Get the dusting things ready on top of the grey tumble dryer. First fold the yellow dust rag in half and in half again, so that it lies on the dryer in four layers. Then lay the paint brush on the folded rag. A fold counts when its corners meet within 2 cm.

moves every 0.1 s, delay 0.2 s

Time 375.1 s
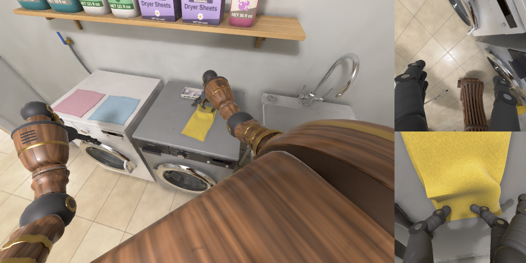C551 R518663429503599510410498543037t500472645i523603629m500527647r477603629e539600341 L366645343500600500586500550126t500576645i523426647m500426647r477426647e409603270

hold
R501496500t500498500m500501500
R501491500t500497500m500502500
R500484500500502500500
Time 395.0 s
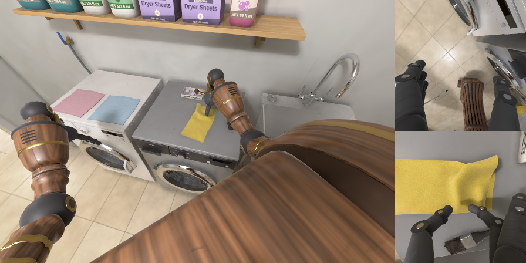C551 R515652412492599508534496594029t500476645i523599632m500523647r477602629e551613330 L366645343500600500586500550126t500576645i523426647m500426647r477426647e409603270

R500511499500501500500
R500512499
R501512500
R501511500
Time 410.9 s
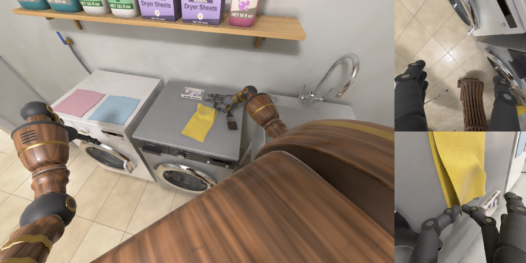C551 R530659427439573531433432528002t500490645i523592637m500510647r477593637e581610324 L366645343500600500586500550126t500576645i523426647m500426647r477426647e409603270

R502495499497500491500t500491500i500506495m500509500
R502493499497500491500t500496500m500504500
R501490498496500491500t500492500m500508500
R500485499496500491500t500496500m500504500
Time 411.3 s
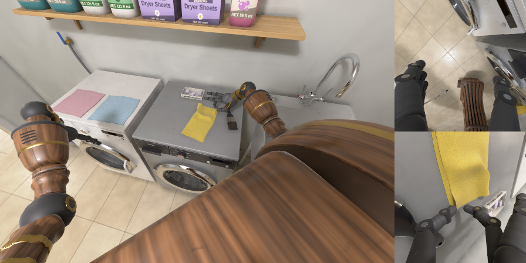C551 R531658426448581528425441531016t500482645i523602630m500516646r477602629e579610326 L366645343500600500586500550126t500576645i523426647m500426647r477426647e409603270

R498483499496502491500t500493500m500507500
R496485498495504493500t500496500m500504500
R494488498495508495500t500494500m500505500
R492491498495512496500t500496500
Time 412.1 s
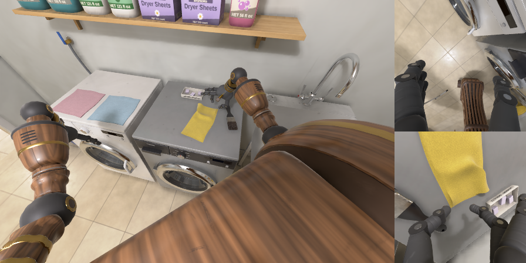C551 R528649425469592523426461555038t500471645i523603629m500527647r477603629e570610330 L366645343500600500586500550126t500576645i523426647m500426647r477426647e409603270

R490496497495517498500
R490496497495518498500t500496500m500503500
R490495497495518498500m500503500
R490495497494517498500t500496500m500504500
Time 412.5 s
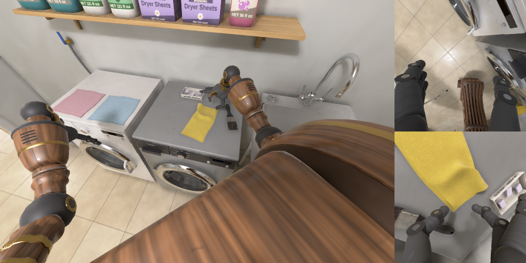C551 R523647423477595522443468576046t500468645i523603629m500531647r477603629e563611331 L366645343500600500586500550126t500576645i523426647m500426647r477426647e409603270

R490496497494517499500
R490496497495517498500t500496500m500504500
R490496497495517498500
R490495497495517498500t500496500m500504500
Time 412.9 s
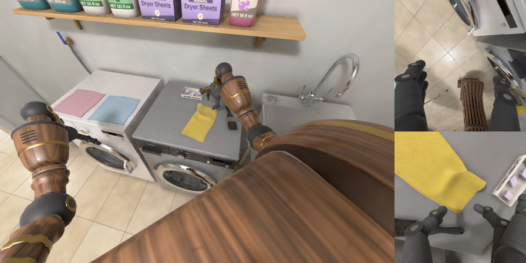C551 R519645422485597519466477591053t500464645i523603629m500535647r477603629e555610333 L366645343500600500586500550126t500576645i523426647m500426647r477426647e409603270

R490495497495517498500
R490496497494517499500t500496500m500503500
R490496498494517499500
R490496498495517498500t500496500m500503500
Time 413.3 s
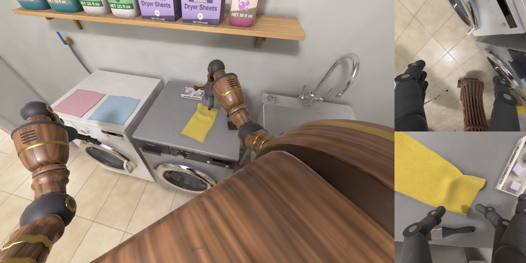C551 R515643421492599514491485599060t500461645i523603629m500538647r477603629e547608335 L366645343500600500586500550126t500576645i523426647m500426647r477426647e409603270

R490495497495517498500m500503500
R491495497495517498500t500496500m500504500
R491496497495516498500
R491496497495515499500t500497500
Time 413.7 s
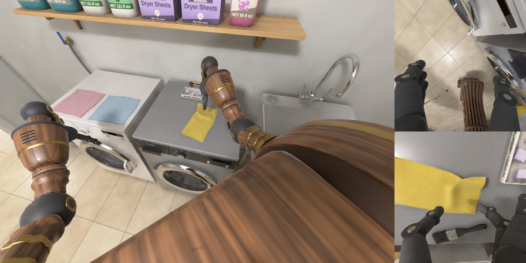C551 R510642420497600507517494598066t500457645i523603629m500541647r477603629e540604338 L366645343500600500586500550126t500576645i523426647m500426647r477426647e409603270

R494497498496512499500
R496498499498507499500m500501500
R498498500499503500500
R500499499500501500500
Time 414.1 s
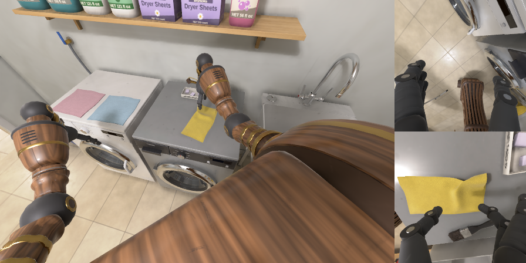C551 R507640418500600500537500593071t500454645i523603629m500543647r477603629e536601340 L366645343500600500586500550126t500576645i523426647m500426647r477426647e409603270

hold
hold
R498505502500501501500t500499500m500501500
R496513503501504501500t500497500m500503500
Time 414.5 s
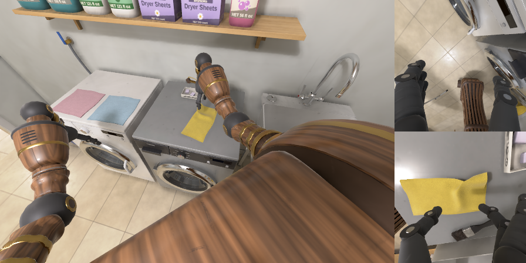C551 R507640418500600500539500592072t500454645i523603629m500544647r477603629e536601340 L366645343500600500586500550126t500576645i523426647m500426647r477426647e409603270

R494521505502506502500
R492528506503507503500m500503500
R492527506502507503500
R494524504502506503500t500499500
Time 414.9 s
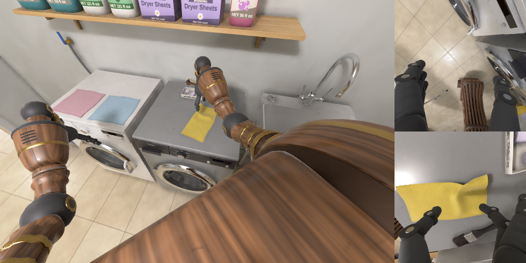C551 R505646420499600501544500590075t500453645i523603629m500546647r477603629e535601339 L366645343500600500586500550126t500576645i523426647m500426647r477426647e409603270

R497519502
R499516500
R500512500
R500511500
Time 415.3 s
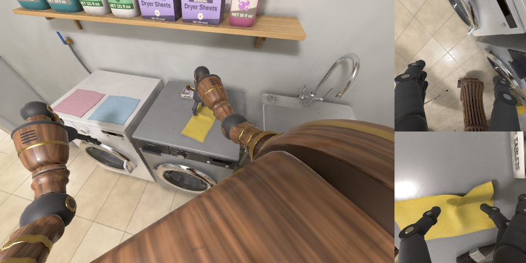C551 R502658422495600504551499586078t500451645i523603629m500547647r477603629e534602338 L366645343500600500586500550126t500576645i523426647m500426647r477426647e409603270

R500509500
R500505500
R501502500
hold
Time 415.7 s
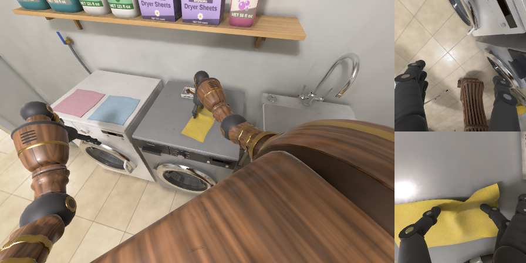C551 R502663422495600504551499586078t500451645i523603629m500547647r477603629e533602338 L366645343500600500586500550126t500576645i523426647m500426647r477426647e409603270

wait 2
Rt500498500m500502500
R500500499
Rt500495500m500505500
Rt500495500m500505500
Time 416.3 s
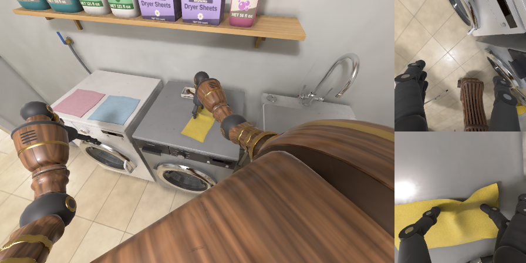C551 R502663422495600504551499586079t500451645i523603629m500547647r477603629e533602338 L366645343500600500586500550126t500576645i523426647m500426647r477426647e409603270

Rt500495500
Rm500504500
R500500499t500494499m500506500
Rm500506500
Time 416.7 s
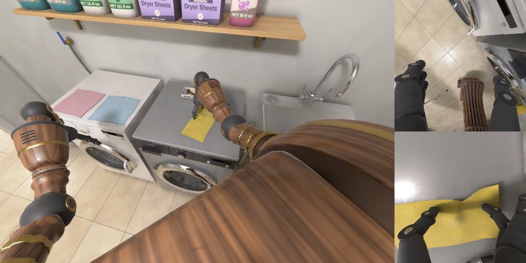C551 R502663422495600504551499586087t500447645i523603629m500551647r477603629e533602338 L366645343500600500586500550126t500576645i523426647m500426647r477426647e409603270

R500500499
Rt500499500
Rt500499500m500505499
R500500499
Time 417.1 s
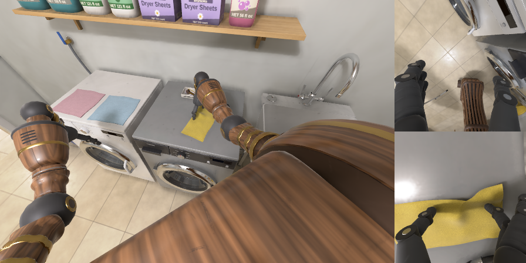C551 R502663422495600504551499586096t500442644i523603629m500556647r477603629e533603338 L366645343500600500586500550126t500576645i523426647m500426647r477426647e409603270

R499500499t500497501m500506500
R499500499m500503500
Rm500499500
Rt500498500m500497500
Rt500497500m500498501
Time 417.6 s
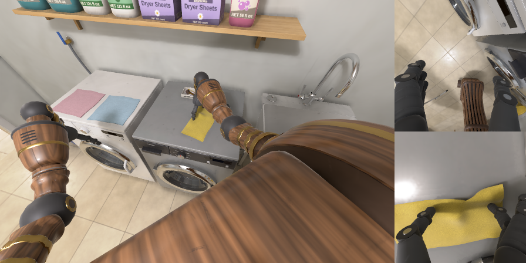C551 R502663421495600504551499586102t500440645i523603629m500560646r477603629e533603338 L366645343500600500586500550126t500576645i523426647m500426647r477426647e409603270

hold
R500499499
R500496499
R501492500t500500499
R503485501500499500500t500503500i500499501m500497500
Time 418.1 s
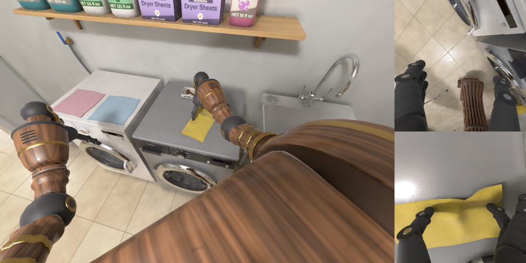C551 R502662421495600504551499586104t500438645i523603629m500559647r477603629e533603338 L366645343500600500586500550126t500576645i523426647m500426647r477426647e409603270

R505480501500498500500t500509501i500496503m500488501r500497503
R509477501500496500500t500502500i500500501m500500499r500501500
R512475501500494500500t500502500m500498500r500500499
R514475502500493500500t500508500i500499501m500489500r500499501
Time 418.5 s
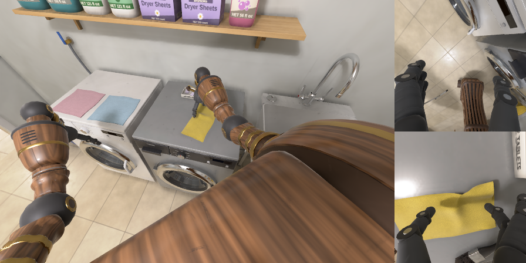C551 R504654422495600504548499588092t500442645i523600631m500553648r477602630e536603338 L366645343500600500586500550126t500576645i523426647m500426647r477426647e409603270

R513478502500494500500t500502500i500501499m500499500r500501499
R509484502499495500500t500505500i500500501m500492500r500501499
R506491501t500498499i500502499m500506499r500503497
R502496500500499500500
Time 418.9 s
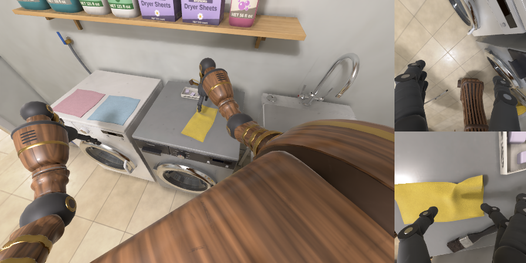C551 R509646422494600504540499592086t500446645i523601630m500549647r477600631e539602339 L366645343500600500586500550126t500576645i523426647m500426647r477426647e409602270

Rt500498500
Rr500504497
Ri500501499
R499501500t500501500m500499500r500502498
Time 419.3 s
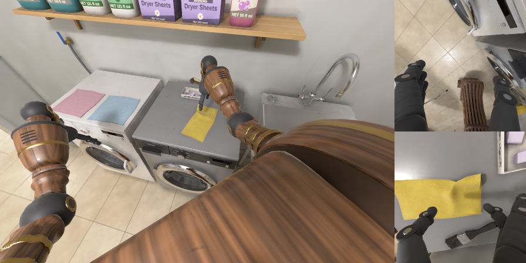C551 R510644423495600504538499592092t500444645i523601630m500554647r477601631e540601340 L366645343500600500586500550126t500576645i523426647m500426647r477426647e409603270

R496504500500501500500m500499500
R493509499500502500500t500502500m500498500
R488515499500503500500t500509500i500499500m500488500r500497502
R486519499500503500500t500504500i500501499m500496500r500499500
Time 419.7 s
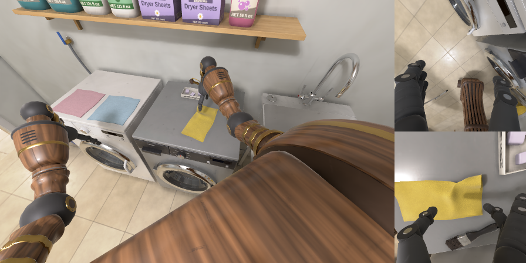C551 R508646422494600503540499592090t500445645i523601631m500553646r477603629e538601340 L366645343500600500586500550126t500576645i523426647m500426647r477426647e409603270

R486520500500503500500t500501500i500502498m500497500r500501500
R488520500500503500500t500506500i500502498m500490500r500499502
R493518499t500501500i500503497m500501500r500501499
R497516499501501500500i500504496
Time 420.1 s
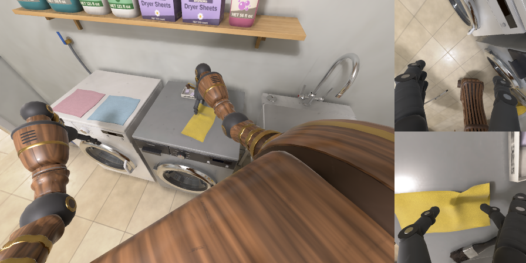C551 R502655422495600503544499590079t500449645i523599632m500546647r477602629e534601340 L366645343500600500586500550126t500576645i523426647m500426647r477426647e409603270

R499514500i500504496
R500512499
R501509500r500501500
R501506500
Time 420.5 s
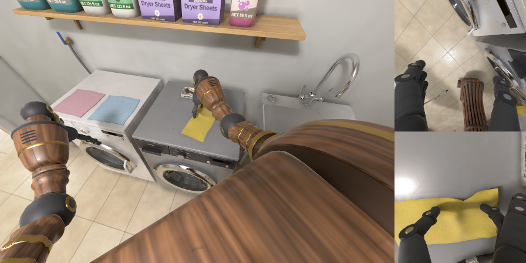C551 R501662422495600504545499589080t500450645i523598633m500548647r477602629e532601339 L366645343500600500586500550126t500576645i523426647m500426647r477426647e409603270

hold
Ri500504496
Rm500501500
hold
Rt500499500m500502500
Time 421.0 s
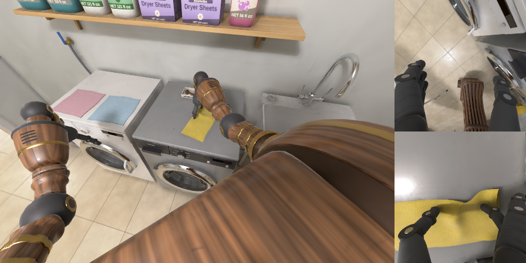C551 R501663423495600504545499589081t500449645i523598633m500548646r477603629e532601339 L366645343500600500586500550126t500576645i523426647m500426647r477426647e409603270

Ri500504496
R500502499t500497500m500505500
Rt500496500m500506500
Rm500506500
R500502499t500496500i500504496
Rt500494500m500507500
Rt500493500m500507500
R500502498
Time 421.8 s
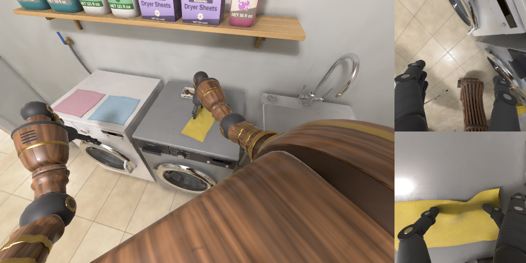C551 R501663422495600504545499589086t500448645i523597634m500552647r477603629e532601339 L366645343500600500586500550126t500576645i523426647m500426647r477426647e409603270

Rt500494499
Rt500492499i500504497m500505500
hold
R500502499t500490498m500507499
